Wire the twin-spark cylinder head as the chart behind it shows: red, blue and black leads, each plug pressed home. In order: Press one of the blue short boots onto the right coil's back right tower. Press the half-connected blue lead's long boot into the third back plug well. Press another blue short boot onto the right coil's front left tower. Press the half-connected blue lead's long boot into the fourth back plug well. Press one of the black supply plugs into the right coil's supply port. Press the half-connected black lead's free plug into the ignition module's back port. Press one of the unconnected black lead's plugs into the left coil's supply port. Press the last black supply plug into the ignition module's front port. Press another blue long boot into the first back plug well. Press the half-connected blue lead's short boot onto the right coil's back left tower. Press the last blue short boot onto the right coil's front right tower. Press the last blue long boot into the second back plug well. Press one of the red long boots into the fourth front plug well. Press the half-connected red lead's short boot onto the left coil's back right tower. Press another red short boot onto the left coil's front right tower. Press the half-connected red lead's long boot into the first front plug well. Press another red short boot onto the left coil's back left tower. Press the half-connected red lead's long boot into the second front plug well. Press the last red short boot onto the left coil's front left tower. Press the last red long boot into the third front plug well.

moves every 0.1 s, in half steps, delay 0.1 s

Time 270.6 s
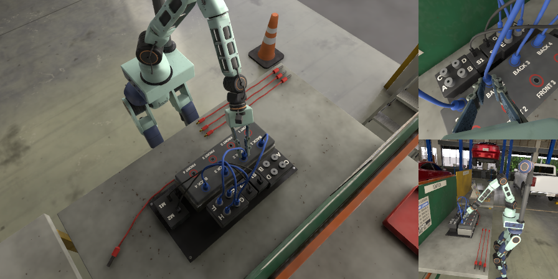C560 R534752378516578439404499474020e491628465

R502520496
R502520496
R501520497
R501524497
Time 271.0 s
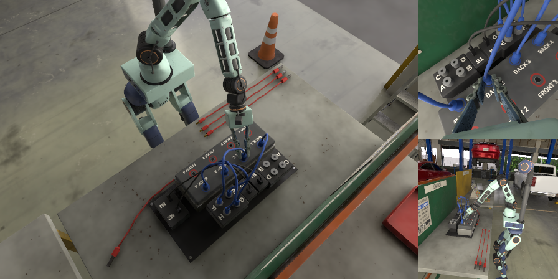C560 R534754378516577439404499474020e493630467

R501528497
R502502496
hold
hold
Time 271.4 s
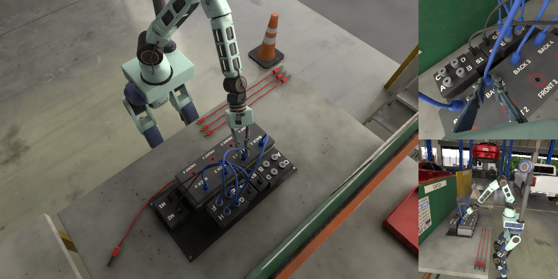C560 R534754378516578439403499474020e494630468

hold
hold
hold
R501500497
R501498497
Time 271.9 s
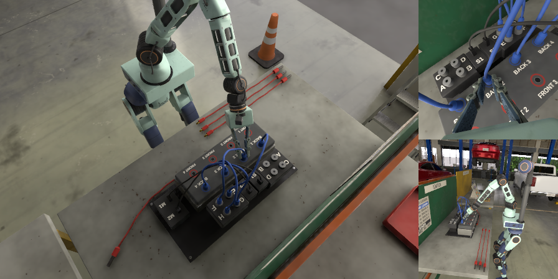C560 R534754378516578439404499473020e492629466

R501496497
R501494497
hold
hold
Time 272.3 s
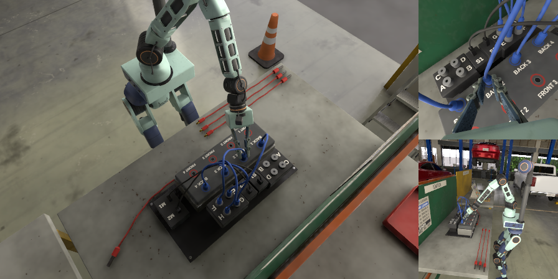C560 R534754378516578440404499473020e492629466

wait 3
R502498499500500500515
R502500499500500500509
hold
R499500503
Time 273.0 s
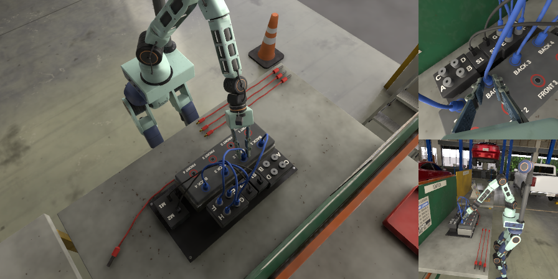C560 R534754378516578440404499473029e492629465

R498490508
R495480515
R493466526
R486456535500498500500
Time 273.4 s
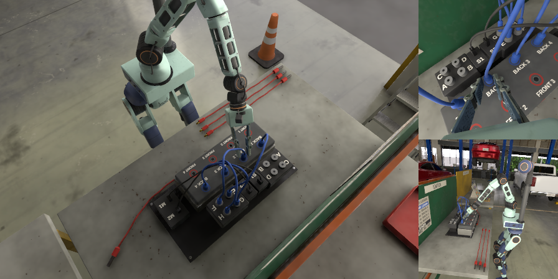C560 R534752380516578440404499473029e489627465

R474444542503494501500
R461438543507490503500
R443446538510482505500
R433458528513476506500
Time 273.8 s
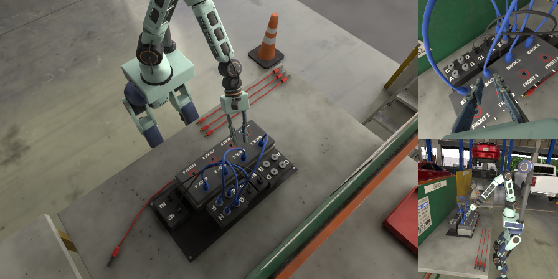C560 R529740388518579442405499469029e470617465

R432472516516474507500
R435480510516474507500
R438486503514474508500
R439490500514474510500
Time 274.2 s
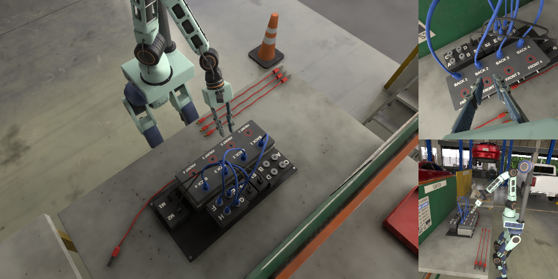C560 R514733393525586454412499452029e446611464

R439492496514474510500
R441492492514472510500
R438494491513468513500
R439496489513468513500
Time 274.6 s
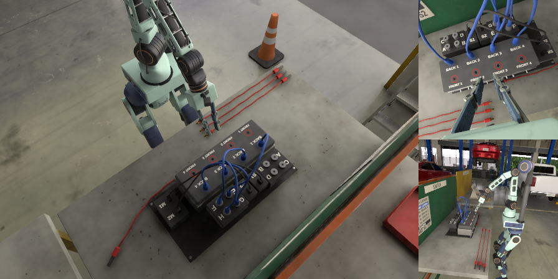C560 R500730393526591469424500435029e436611465

R438496484510470513500
R439496477510470515500
R440498472510470515500
R442500468510470515500
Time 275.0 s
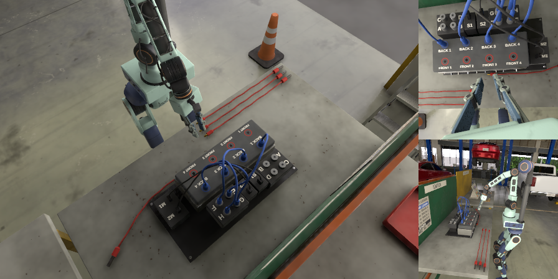C560 R486729390523596483441500419029e436611464

R442502468508470516500
R443504465506470517500
R446506463506470517500
R446508458506470517500e563516461
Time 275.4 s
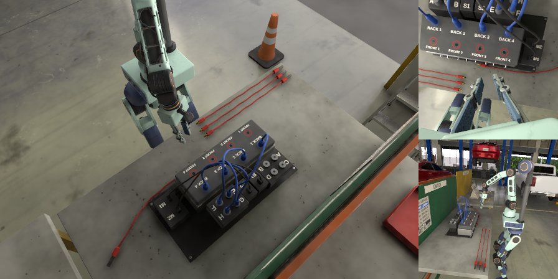C560 R474729384516598492458500409029e447612458

R447508457503470517500e558518461
R450506458502470518500
R452506457502470518500
R451508452502472518500
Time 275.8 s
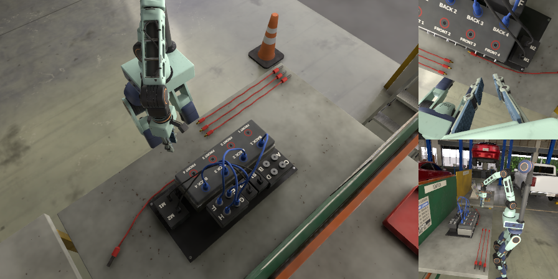C560 R462730374505600499480500402029e459615449

R452510450500472519500
R454510449498470520500
R457510449497470518500
R457510447496472519500
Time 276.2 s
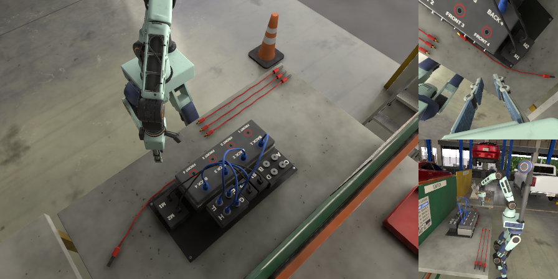C560 R451731363492600500502501400029e465620439

R457512447496472519500
R460514447494472518500
R459516445493472519500e522522475
R462516443491472520500
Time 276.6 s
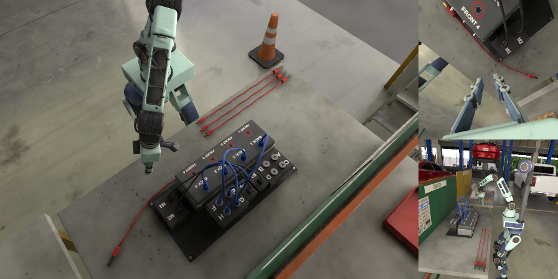C560 R440734350477597494526501404029e469625432

R465518440491472520500
R462520439490472518500
R462522439489472516500
R463522441487470517500
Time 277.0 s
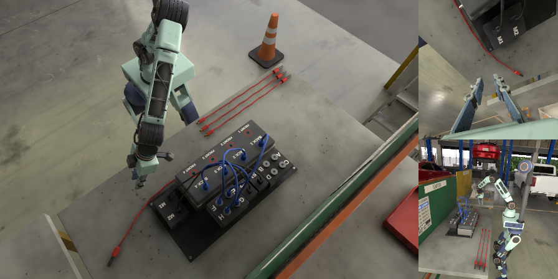C560 R431737336466592483546501411029e472630425

R465524440486470516500
R467526440486472516500
R468530437483472515500
R470532436483472515500
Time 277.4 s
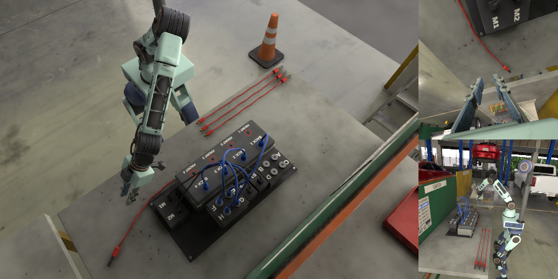C560 R424742323460586468564501423029e473635419

R469532435482472513500
R473536430481472512500
R474540429483472511500
R474546429483474511500
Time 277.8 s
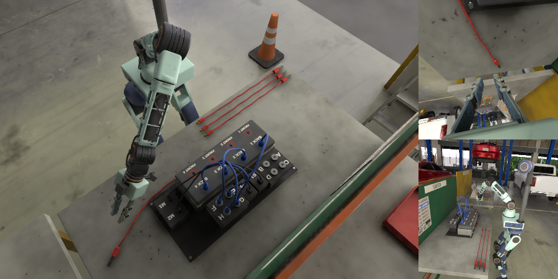C560 R417749308460577450579501438029e473643410

R475552430482474509500
R479556436484474508500
R481556443484478505500e481564451
R489552455488484503500
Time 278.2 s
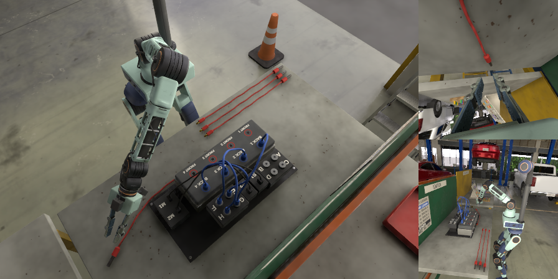C560 R412760292466567434589501455029e470656398

R494546471492490503500
R498538485496494500500
R499524494
R499512498
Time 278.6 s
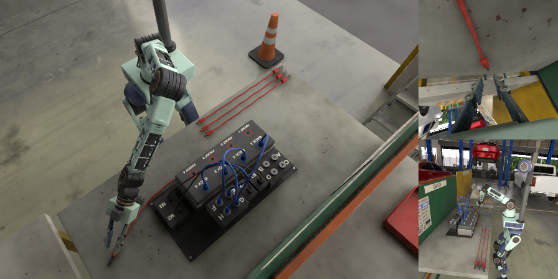C560 R411770285470563428593501463029e468667391

hold
hold
hold
R500506500
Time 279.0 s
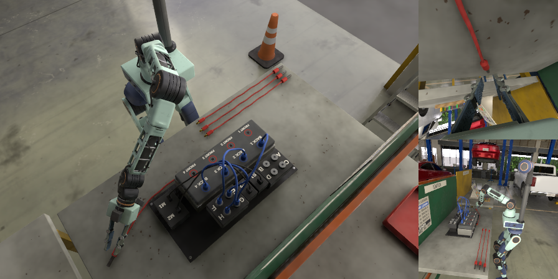C560 R410772285471562427593500463029e468669391

R500514500
R500520500
R501524502
R501526502
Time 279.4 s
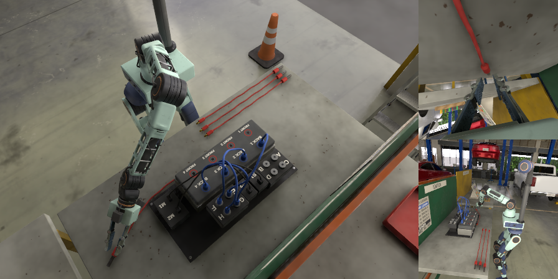C560 R410775285471562428593500463029e469671390

R500526500
R500524500
R501520502
R501516502
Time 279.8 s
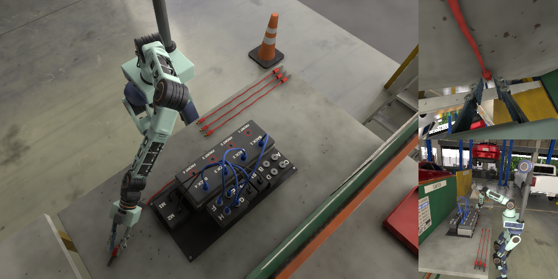C560 R410780285471562428593500463029e470676389

R502510499
hold
R500502500
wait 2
R500500500500500500481
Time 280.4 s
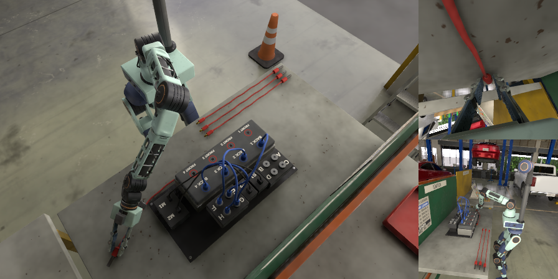C560 R411782285471562427593500463029e470678388

hold
hold
hold
hold
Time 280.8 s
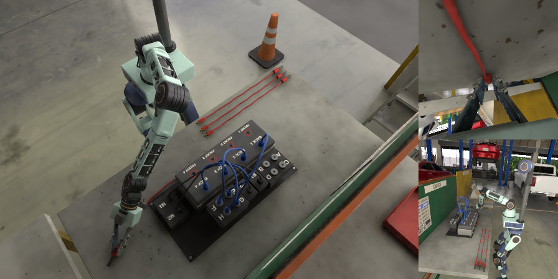C560 R411782285471562427593500463021e470678388

hold
hold
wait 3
R499488503502500499500
R499476503503502498500
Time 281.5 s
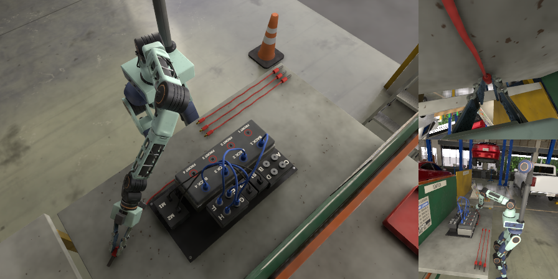C560 R411782285471562427593500463020e470678388

R500464504508502497500
R503454508511504495500
R504440514515506493500
R506432517518506491500
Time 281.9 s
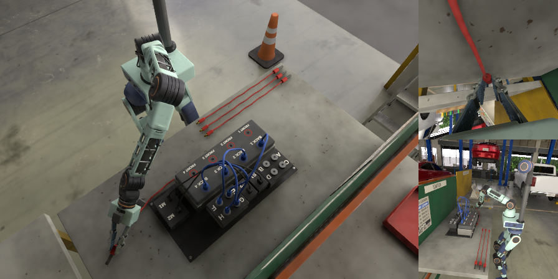C560 R411776286471565430592500462020e466668390

R508430524524508490500
R508432528526510489500
R512434530527510486500e430434532
R517440534528512485500e441452527
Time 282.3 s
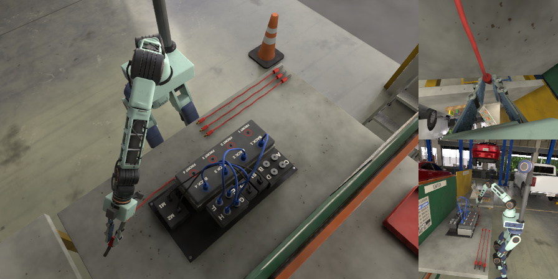C560 R412761291472578444589500455020e452649397

R519448538528514485500
R517450539527514483500
R521456541526514481500
R522462543526514481500
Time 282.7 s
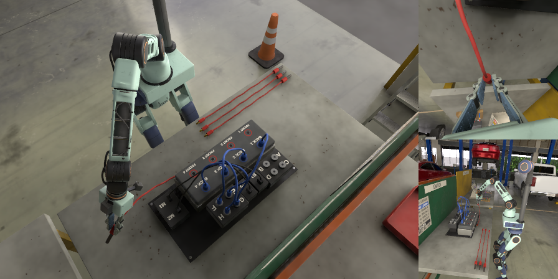C560 R416750299477590463585500447020e443641402

R525468543526514481500
R525470543526516481500
R525472543523516481500
R526474545523518481500
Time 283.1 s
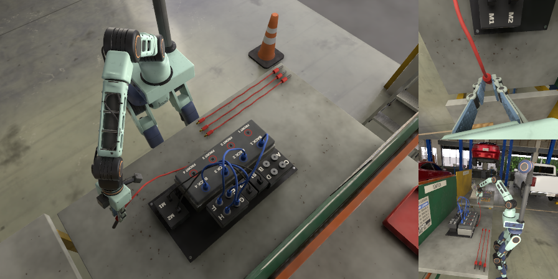C560 R420742309487598483578500438020e438639404

R529476546523518481500
R530480548522518479500
R532484548521518477500
R537488548520518478500
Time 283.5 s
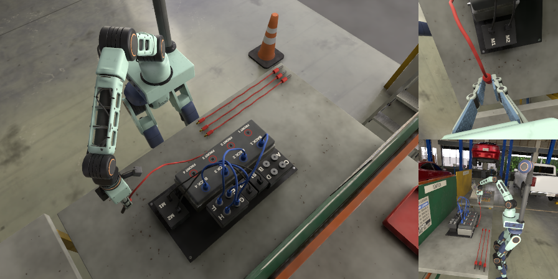C560 R426737319500600499569499428020e435638405

R539490547520520478500
R541490547518520477500
R541490547517520478500
R546492547515522479500
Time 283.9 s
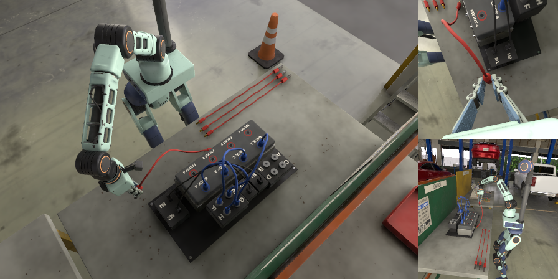C560 R434736329515598510559499420020e432636406

R552496545512522478500
R557498542512524478500
R559498541511524479500
R563500541509522480500
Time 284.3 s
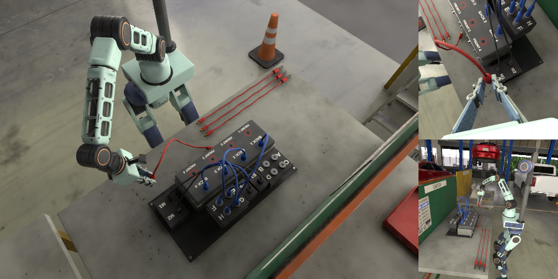C560 R446735341535592516543499410020e431633410

R564502538507522481500e507482522
R563504534507522481500
R566506530506520482500
R566506527503518486500
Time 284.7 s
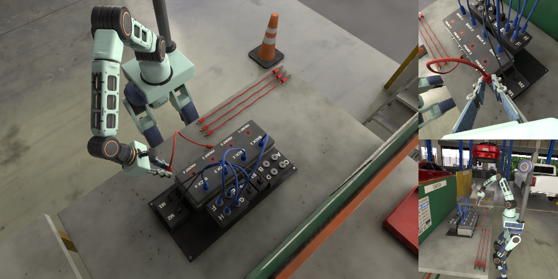C560 R461736349550585513527499404020e432629416

R561508523503516489500
R554512518504514491500
R542516514502510492500
R531518511
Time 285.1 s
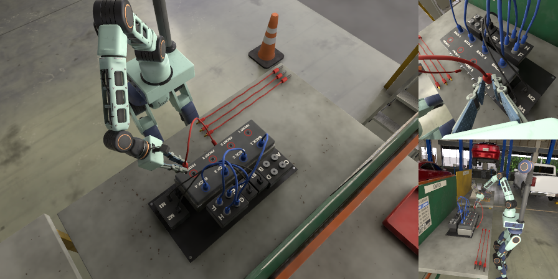C560 R474738354559580508514500401020e433626419

R519518507501502497500
R511518503
hold
R500504500
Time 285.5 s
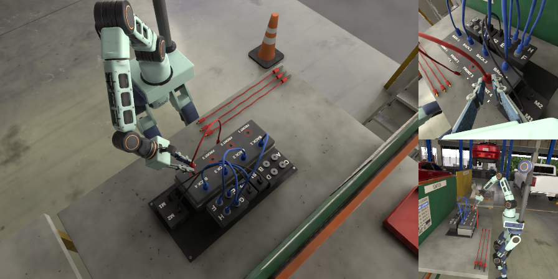C560 R479742356561579507512500401020e433627418

hold
hold
hold
hold
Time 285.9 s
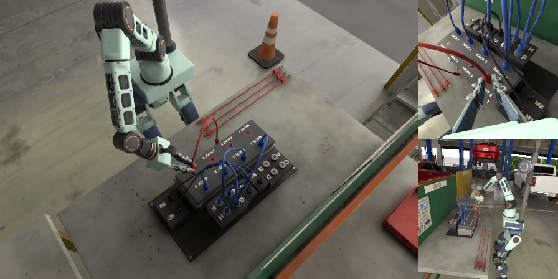C560 R479742356561579507512500401020e433627417

hold
hold
hold
hold
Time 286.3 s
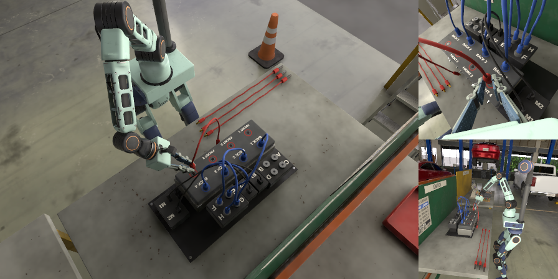C560 R479742356561579507512500401020e433627417

hold
hold
R498502501499502498500
R498506501
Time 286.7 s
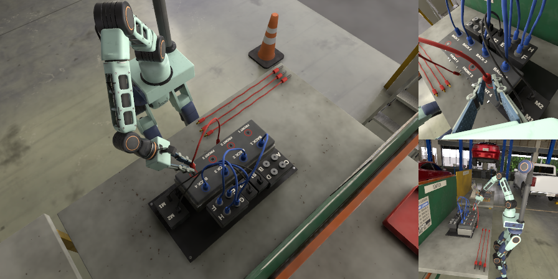C560 R479742356561579507512500401020e433627417

R499506503501500497500
R501506502
R500506500
R500506500
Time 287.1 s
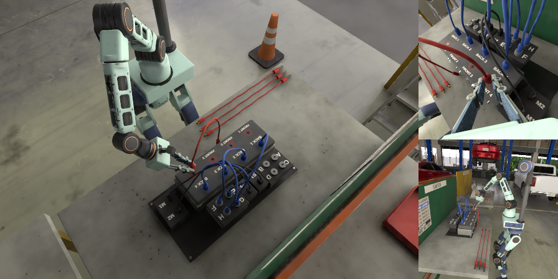C560 R479744356563578507511500401020e433628417

R500508500
R500510500
R500510500
R498510501
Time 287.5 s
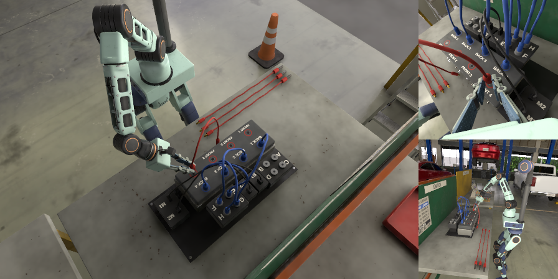C560 R479745356563578507511499401020e432629416

R500510500
R500510500
R500510500
R500510500
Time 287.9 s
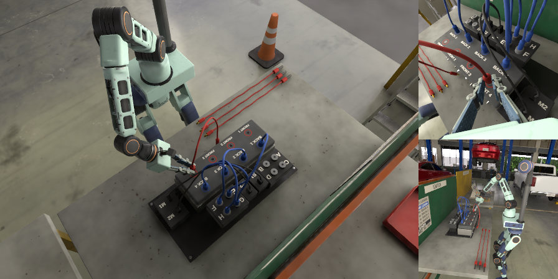C560 R479748356563578507511499401020e432629414

R500510500
R500512500
R501514502
R499514503
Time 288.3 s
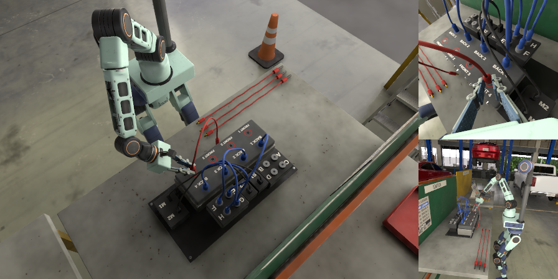C560 R479749356563577507511499401020e432630413

R498514501
R500516500
R500518500
R500520500
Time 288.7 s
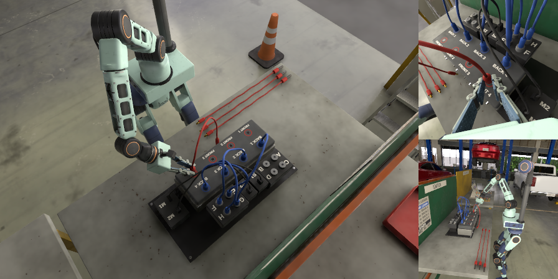C560 R479750356563577507511499401020e431631412

R500524500
R500522500
R501522502
R501522502
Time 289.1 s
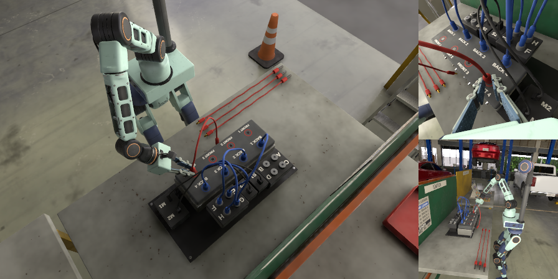C560 R479752356563577507511499401020e431632411

R501522502
R501520502
R500520500
R500524500
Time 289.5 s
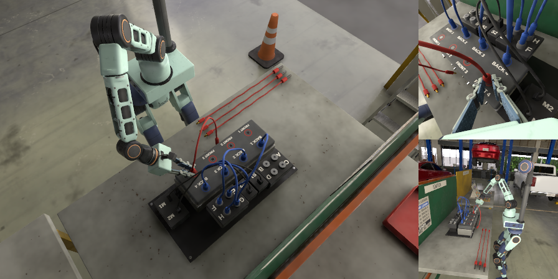C560 R479754356563577506511499401020e431633410

R500528500
R502502499501500502500
hold
hold
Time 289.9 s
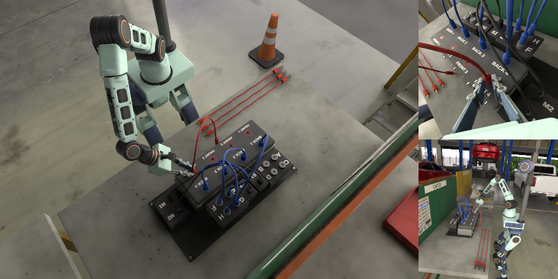C560 R479754356564577507511499401020e431633410

hold
hold
hold
hold
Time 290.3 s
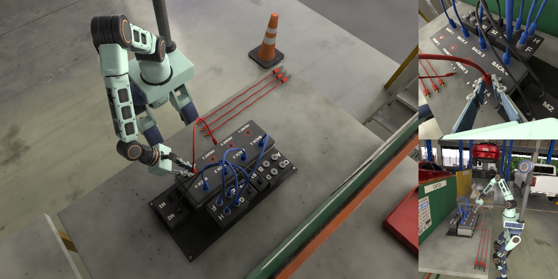C560 R479754356563577507511500401020e431633410

hold
R500500500499500503500
R500498500
R498496501
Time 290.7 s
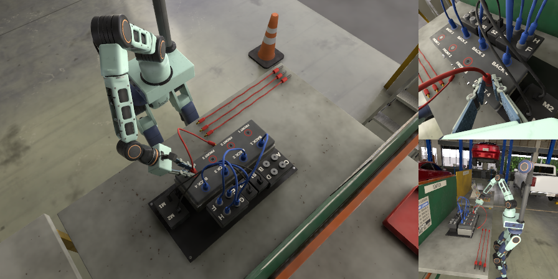C560 R479754356563577507511500401020e431633411

hold
hold
hold
hold
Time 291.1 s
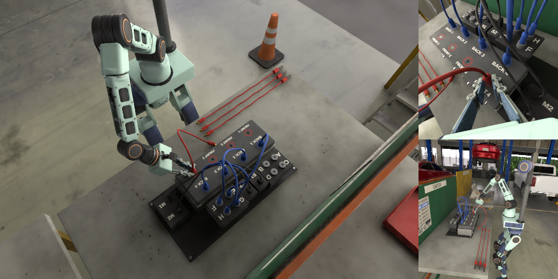C560 R479754356562578507511499401020e431632411

R498494501
hold
hold
hold
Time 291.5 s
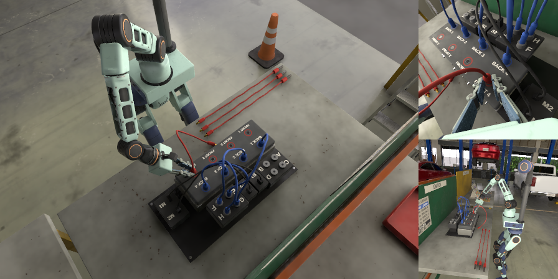C560 R479754356562578507511499401020e432632411

R498498501500500500514
R498500501500500500507
R498502501
R497502499
